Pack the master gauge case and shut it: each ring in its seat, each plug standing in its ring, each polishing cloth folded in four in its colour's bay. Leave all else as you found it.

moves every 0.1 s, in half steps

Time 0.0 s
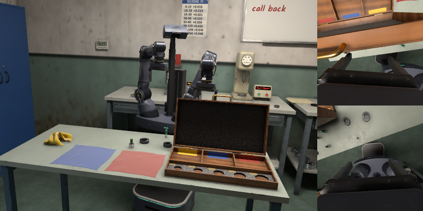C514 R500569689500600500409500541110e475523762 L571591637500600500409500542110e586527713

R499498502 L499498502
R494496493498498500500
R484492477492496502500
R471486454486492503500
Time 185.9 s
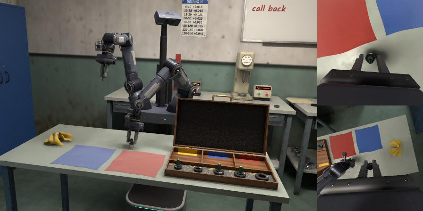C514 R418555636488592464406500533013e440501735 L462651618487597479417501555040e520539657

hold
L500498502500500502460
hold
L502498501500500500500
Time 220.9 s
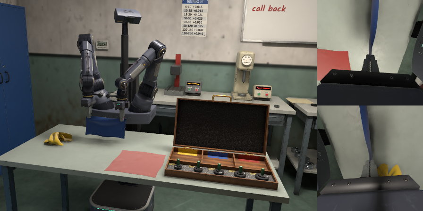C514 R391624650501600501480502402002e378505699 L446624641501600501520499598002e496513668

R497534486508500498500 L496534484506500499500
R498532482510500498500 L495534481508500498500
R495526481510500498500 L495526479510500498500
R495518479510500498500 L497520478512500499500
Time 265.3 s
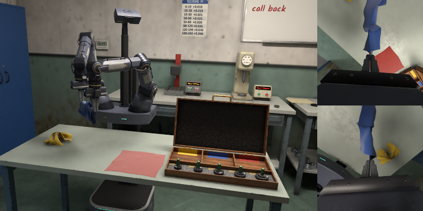C514 R384595640500600500417500444002e376502710 L417596592500600500583500556002e474533646

hold
hold
R568462544 L562462545
R633426584e501486576 L623428588
R649416599 L643416602
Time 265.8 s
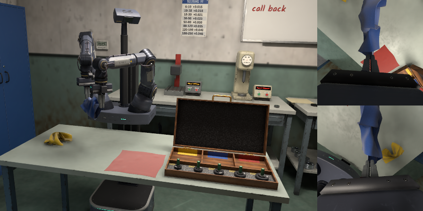C514 R392591644501600500417501444002e376500718 L424591596500600500583500556002e486523654

R591450563 L587452564
R510498508 L510498506
R423562444 L419558443
R369604408 L363596405
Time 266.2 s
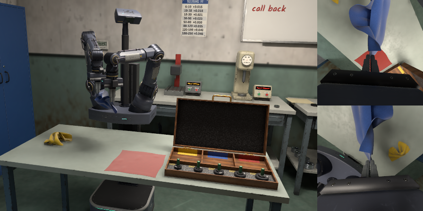C514 R402586651500600500417500444002e377500720 L434587603499600500583500556002e490521656

R383590423 L381586421
R448538469 L447536467
R536468531 L540466532
R609412579 L618412581e617418571
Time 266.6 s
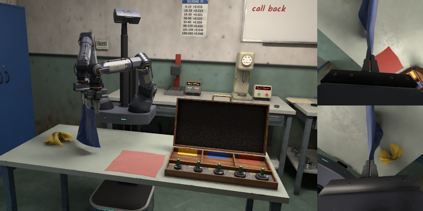C514 R390596642501600501417501444002e378502712 L421596594500600501583499556002e478530648

R631398592 L644398596
R582436559 L593438562
R505492503 L512492505
R419544443 L424544446
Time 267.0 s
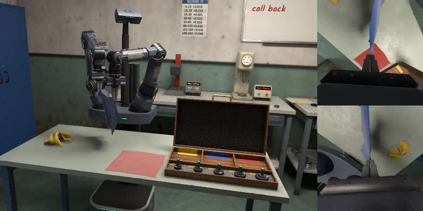C514 R406583654500600500417500444002e376500722 L439583607499600500583501556002e495519660

R361574405 L367576408
R367568416 L378574418
R427536460e507510459 L434538456
R483506498
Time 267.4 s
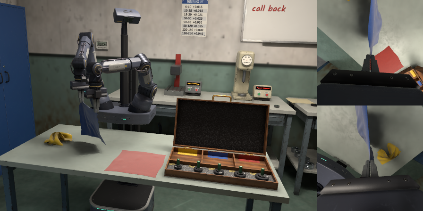C514 R383595638501600501417502444002e377502709 L418597591501600501583499556002e474533645

hold
hold
L500500498
hold
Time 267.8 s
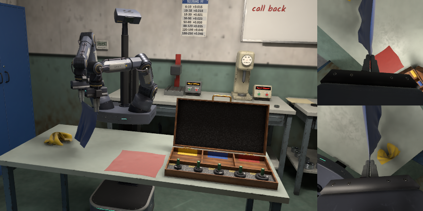C514 R384595639500600500417500444002e378502710 L418596591500600500583500556002e475533646

R501498504 L500498502
hold
R501498506
L502498501
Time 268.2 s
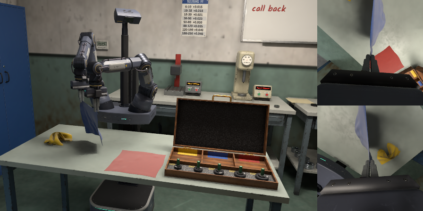C514 R384595640500600500417500444002e377502710 L418596591500600500583500556002e475533646

hold
hold
hold
hold
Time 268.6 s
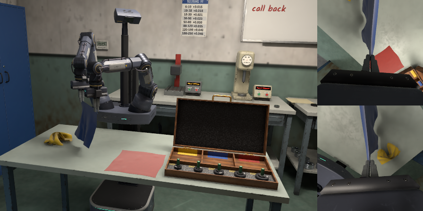C514 R384595640500600500417500444002e377502710 L418596591500600500583500556002e475533646

hold
hold
hold
hold
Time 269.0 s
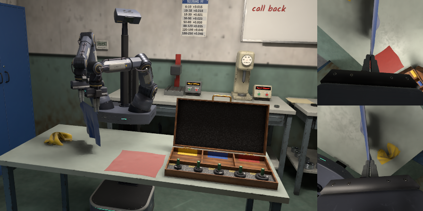C514 R384595640500600500417500444002e377502710 L418596591500600500583500556002e475533646

hold
hold
hold
hold
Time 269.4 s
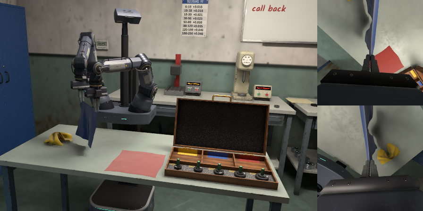C514 R384595640500600500417500444002e377502710 L418596591500600500583500556002e475533646

hold
hold
hold
hold
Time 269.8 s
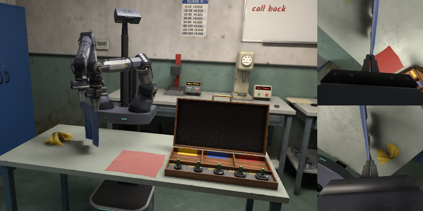C514 R384595640500600500417500444002e377502710 L418596591500600500583500556002e475533646

hold
hold
hold
hold
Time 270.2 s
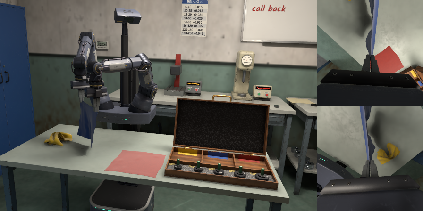C514 R384595640500600500417500444002e377502710 L418596591500600500583500556002e475533646

hold
hold
hold
hold
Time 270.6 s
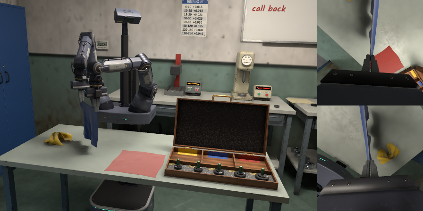C514 R384595640500600500417500444002e377502710 L418596591500600500583500556002e475533646

hold
hold
hold
hold
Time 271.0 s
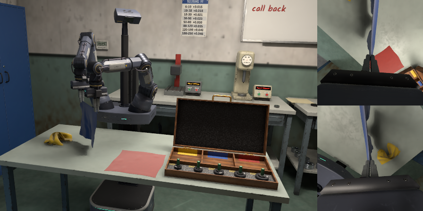C514 R384595640500600500417500444002e377502710 L418596591500600500583500556002e475533646

hold
hold
hold
hold
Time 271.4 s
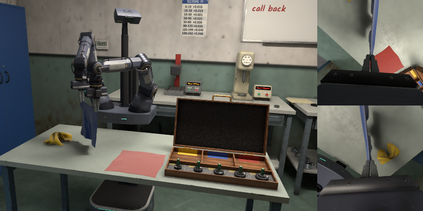C514 R384595640500600500417500444002e377502710 L418596591500600500583500556002e475533646

hold
hold
hold
hold
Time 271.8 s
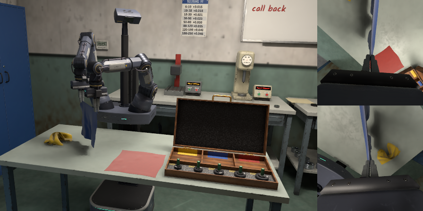C514 R384595640500600500417500444002e377502710 L418596591500600500583500556002e475533646

hold
hold
hold
hold
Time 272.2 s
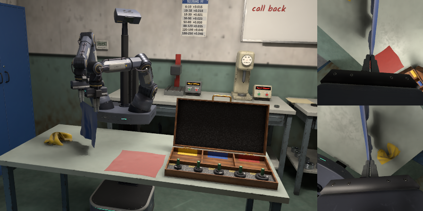C514 R384595640500600500417500444002e377502710 L418596591500600500583500556002e475533646

hold
hold
hold
hold
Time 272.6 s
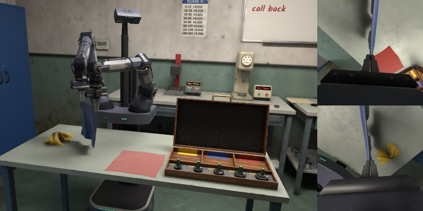C514 R384595640500600500417500444002e377502710 L418596591500600500583500556002e475533646

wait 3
R503508503 L501508504
R505520505 L501518506
R507532504 L504530507
R508540506 L506538509
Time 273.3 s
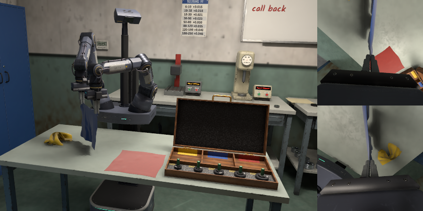C514 R384599640500600500417501444002e378502709 L418599592500600500583500556002e475533645

R515540511 L511538512
R522536515 L518534516
R529530518 L525528521
R534526521 L530526524
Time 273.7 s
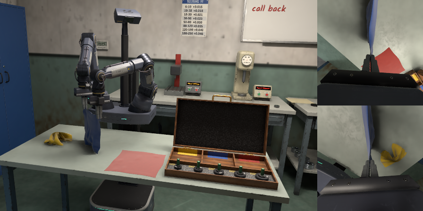C514 R388607642500600500417500444002e381503706 L422607595500600500583500556002e479533646

R534524523 L533526525
R533526525 L533528525
R533530525 L535530525
R533532525 L535530525
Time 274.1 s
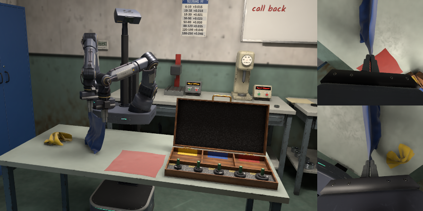C514 R395613647500600500417500444002e384503706 L429613599500600500583500556002e486531647

R533530525 L535530525
R533530527 L534530523
R535530527 L535532525
R533530525 L533532525
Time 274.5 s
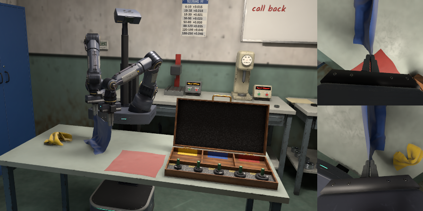C514 R402619652500600500417500444002e389504704 L436620604500600500583500556002e491529649

R533532525 L531530526
R533532525 L531530526
R533532525e537508489 L531532526
R533532527 L533534527
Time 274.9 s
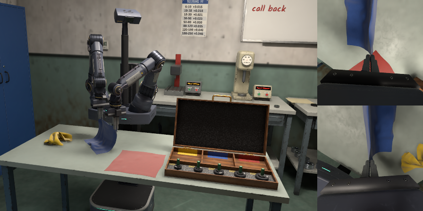C514 R408625656500600500417500444002e395505702 L441626608500600500583500556002e496528650

R533532525 L533532525
R534532523 L533532525
R534534523 L532532523
R532534523 L532530523
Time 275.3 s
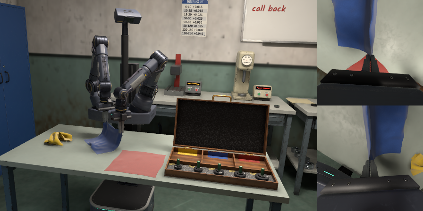C514 R416633661500600500417500444002e402508700 L449634614500600500583500556002e499528651

R530532522 L530530522
R525528519 L523528519
R509520510501500498500 L508522508501500496500
R494516499503500495500 L495516497503500495500
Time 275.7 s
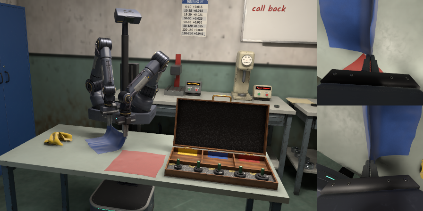C514 R421640665500600501417501444002e408511697 L454640617500600500583499556002e501529651

R479510491504500493500 L481508490503500495500
R474508486504500493500 L474506488504500493500
R474506484504500493500 L472506484504500493500
R474508484504500493500 L474510484504500493500
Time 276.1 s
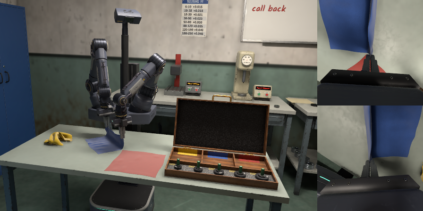C514 R417642662505600504418507444002e401512690 L450642614505600504583494556002e495533647

R476514485504500493500 L476514485504500493500
R476518487504500493500 L476516485504500491500
R476518487504502491500 L478518487504500491500
R479518489504500491500 L479520489504500493500
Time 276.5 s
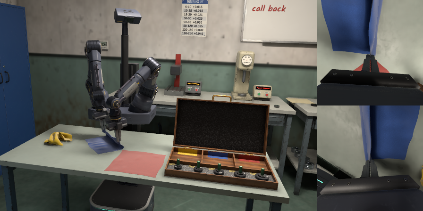C514 R412645658511599507418513444002e393515683 L445645610511599507582487556002e488538642

R482514492504500493500 L484516492503502495500
R486510495503500495500 L488512493503502495500
R493506497
R498502500
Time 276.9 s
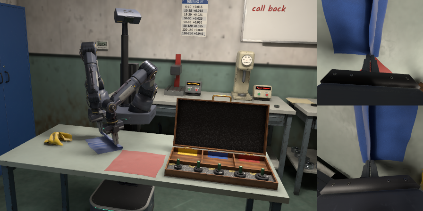C514 R409648657515598510419518445002e388517678 L442648608514599510582483555002e484543639

hold
hold
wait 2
R498500500 L498500500
R498500499
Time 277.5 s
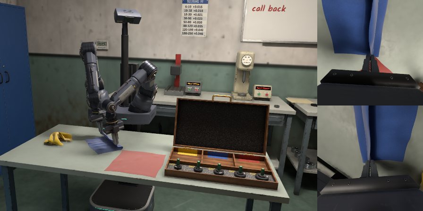C514 R409648657515598510418517445002e387518678 L442648608514599509582483555002e484543639

hold
hold
hold
R498502500502500500500 L496500501
R493506497 L491504498500500498500
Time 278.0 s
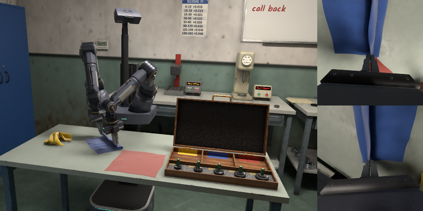C514 R408648656515598510419518445002e387518678 L442649608514599509582483555002e484543639

R486510495 L485508495501500498500
R485510495501502498500 L482510494501500498500
R483510496 L482510494501502498500
R482510494501502498500 L482510492
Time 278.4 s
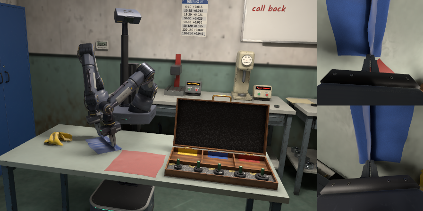C514 R406650655516598511418519446002e384520675 L438651607516598510582481554002e480546637

R482510494 L482512492501502498500
R484510493500502498500 L482512492
R485510495500502498500 L482510494
R487508497 L484506493
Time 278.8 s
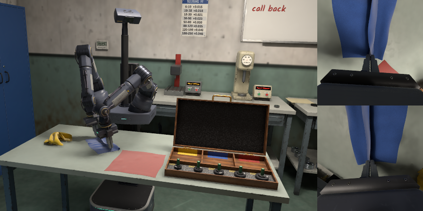C514 R402653653517598511418521447002e381522673 L435653605517598511582480553002e476550636

R489508496 L486506495500502500500
R488508495 L486506493
R488508495500502500500 L486506495
R490506494 L488506495
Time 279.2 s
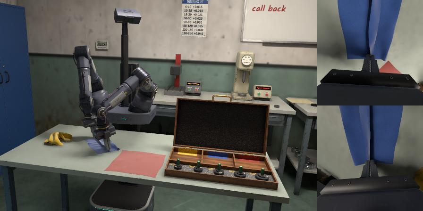C514 R400655652518598511418521447002e379524671 L432655603517598511583480553002e473552635

R493504496 L491504496
R496504499 L493502497
L496500501500502500500
hold
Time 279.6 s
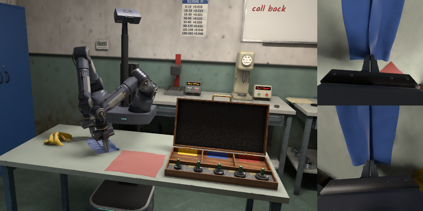C514 R398656651518598511418521447002e378525670 L430656602517598511583480552002e472554635

R500498502
hold
R500498502500500500520 L500500502500500500520
hold
R500500500
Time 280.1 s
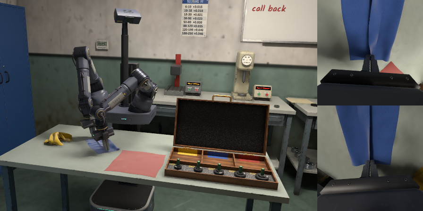C514 R398656651518598511418521447002e378525671 L430656602517598511583479552006e472554635

hold
hold
hold
R499498502 L498498500498500500500
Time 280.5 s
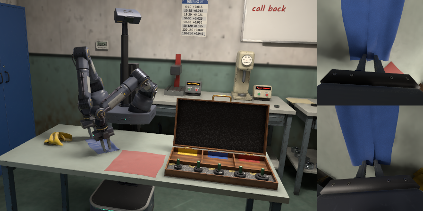C514 R398656651518598511418521447022e378525670 L430656602517598511583479552022e472554635

R491500498494500510500 L491498496494500510500
R484500493488500519500 L484500492488500517500e527496500
R483500490488500519500 L483500490488500517500e524498498
R481500488493500512500 L483500490493500512500
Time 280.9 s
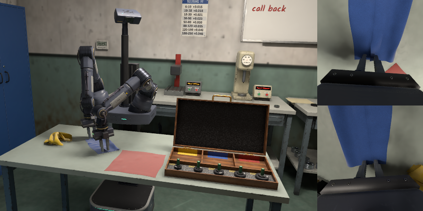C514 R396656649507600505416509447022e385523672 L427656600508600504584491553022e475553635

R478500487496500507500 L481498488496500507500
R479500489495500505500 L481500488497500507500
R483498490497500505500 L481498490497500505500
R484498492497500505500 L482498492497500505500
